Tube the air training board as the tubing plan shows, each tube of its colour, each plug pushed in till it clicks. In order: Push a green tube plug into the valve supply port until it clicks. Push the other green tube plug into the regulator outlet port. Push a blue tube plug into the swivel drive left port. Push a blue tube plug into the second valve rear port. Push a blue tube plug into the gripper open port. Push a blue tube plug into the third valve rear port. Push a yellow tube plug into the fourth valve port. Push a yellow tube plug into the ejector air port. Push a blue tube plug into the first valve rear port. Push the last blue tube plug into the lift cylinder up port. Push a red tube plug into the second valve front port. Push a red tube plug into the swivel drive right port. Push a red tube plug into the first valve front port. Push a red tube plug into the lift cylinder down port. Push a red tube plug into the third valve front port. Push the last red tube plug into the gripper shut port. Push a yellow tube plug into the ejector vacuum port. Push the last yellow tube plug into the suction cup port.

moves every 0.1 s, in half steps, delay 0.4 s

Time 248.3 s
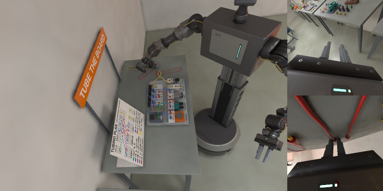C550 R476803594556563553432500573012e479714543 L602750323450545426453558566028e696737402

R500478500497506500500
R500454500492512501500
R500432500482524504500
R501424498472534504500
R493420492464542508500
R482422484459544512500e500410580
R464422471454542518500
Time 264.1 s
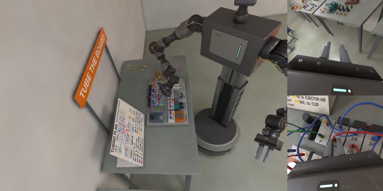C550 R475786466442576472456500590012e483717550 L602750323450545426453558566028e696737402

hold
hold
hold
hold
hold
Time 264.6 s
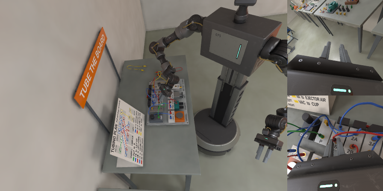C550 R475786466442576472456500590012e483717550 L602750323450545426453558566028e696737402

hold
R497502500
R497506500
R497510500e506508502
R498510499
R498512499
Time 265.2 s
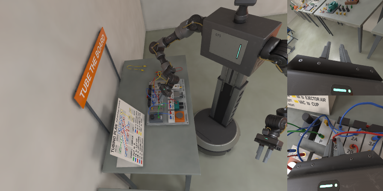C550 R475786466442576472456500590012e483717550 L602750323450545426453558566028e696737402

R500512500
R498514499
R497514500
R499516502
R499516502
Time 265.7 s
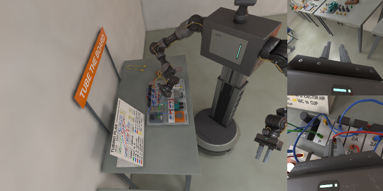C550 R475788466442576472457500590012e484718549 L602750323450545426453558566028e696737402

R499520502
R499522502
R499522502
R497502500500500500500
R499502502501500498500
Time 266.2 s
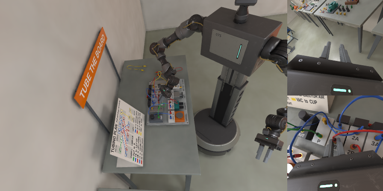C550 R475791466441576471457500590012e483719548 L602750323450545426453558566028e696737402

hold
hold
hold
hold
R499502502501500498524
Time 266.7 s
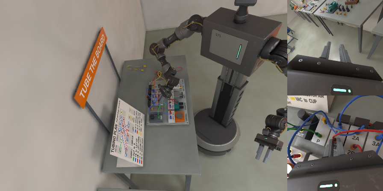C550 R474791466442576471457501590012e484719548 L602750323450545426453558566028e696737402

hold
hold
hold
R503494502
R511478506
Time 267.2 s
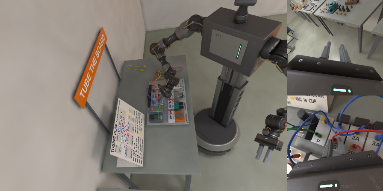C550 R474791466442576472457501590024e484719549 L602750323450545426453558566028e696737402

R520456510497498498500
R531430516490492493500
R539408522486486492500e485446554
R542386527484476495500e483430565
R531378528488462503500e482412574
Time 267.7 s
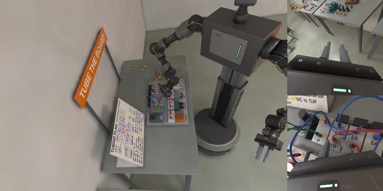C550 R476787467443577471456501590036e483717550 L602750323450545426453558566028e696737402

R490394530504442525500e486392582
R451416528520426547500
R432444524533418560500
R434466518540420563500
R442478514543422565500
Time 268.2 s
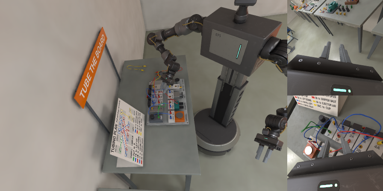C550 R483761473452573451434506575036e480699567 L602750323450545426453558566028e696737402

R449482511545422566500
R453482510548422566500
R454484508549424565500
R454486511549422565500
R453488512549422565500
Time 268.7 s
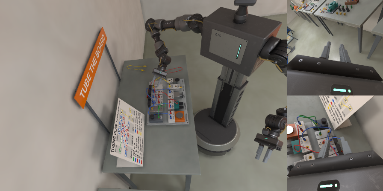C550 R468752478452565441415447510036e481682579 L602750323450545426453558566028e696737402

R454486518550422563500
R457488520551422561500
R460492527554420561500
R463500532554418558500
R464508541552416557500
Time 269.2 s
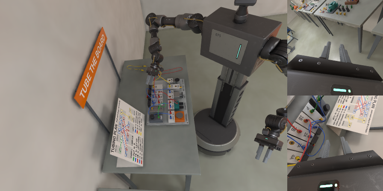C550 R456748481457566439471426440036e483675583 L602750323450545426453558566028e696737402

R465516549553414553500
R466522555554412548500
R465526559552414541500
R463534570548420526500
R460540573543434512500
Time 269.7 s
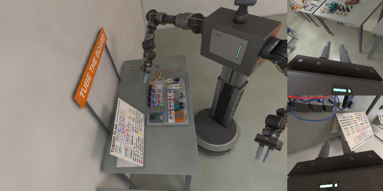C550 R447749490465574443554466422036e485671586 L602750323450545426453558566028e696737402

R469550557530458500500
R481558536519480492500e479512472
R492554517509494492500e480512473
R496540505504498495500
R502522501
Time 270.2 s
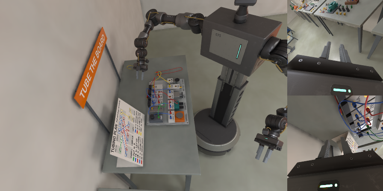C550 R439758506481588456593503464036e483671584 L602750323450545426453558566028e696737402

R502508501
hold
hold
R502500501501502498488
R514506511500510493500
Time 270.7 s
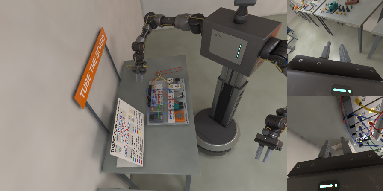C550 R438766508486590459594500467036e480673580 L602750323450545426453558566028e696737402

R529512524501520486500
R548520543502532477500
R561524556503540470500
R567530563504546465500
R564534561504546468500
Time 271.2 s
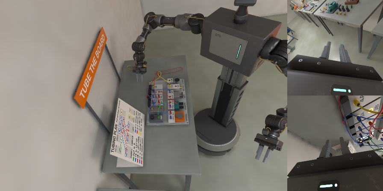C550 R440768510488591461592496461024e481673581 L602750323450545426453558566028e696737402

R551536546505538474500
R539540532504526481500
R522540517503514490500
R510536507
R500520500
